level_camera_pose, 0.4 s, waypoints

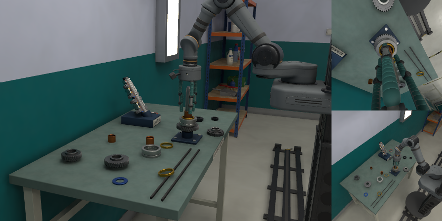R 110 372 1464, 0 100 0, 95 0 -31, 48. Base. Camera 516, 1 25 97, 100 -2 0
R528593616500600500595500469048 B500500500

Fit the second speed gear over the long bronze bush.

R528559616500600500595500469068
